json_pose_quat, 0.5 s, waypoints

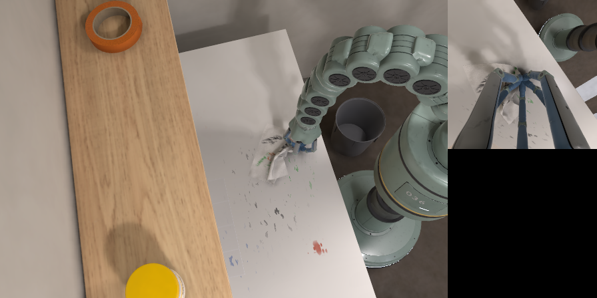R 131 -376 13, 0 0 -100, 76 64 0, 0, tips 0 -6 192, 4 -1 192, 3 4 192, -3 5 192, -7 -2 191. Camera 648 -246 1341, -27 -24 -93, -53 84 -6
{"arm": {"position": [0.131, -0.376, 0.013], "rotation": [0.001, 0.422, 0.907, -0.002], "gripper": 0.000, "thumb": [0.000, -0.006, 0.192], "index": [0.004, -0.001, 0.192], "middle": [0.003, 0.004, 0.192], "ring": [-0.003, 0.005, 0.192], "little": [-0.007, -0.002, 0.191]}}

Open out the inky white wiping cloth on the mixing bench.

{"arm": {"position": [0.118, -0.379, 0.040], "rotation": [0.000, 0.483, 0.876, -0.002], "gripper": 0.080, "thumb": [0.000, 0.037, 0.165], "index": [-0.051, 0.017, 0.149], "middle": [-0.030, -0.042, 0.151], "ring": [0.029, -0.040, 0.152], "little": [0.048, 0.015, 0.151]}}
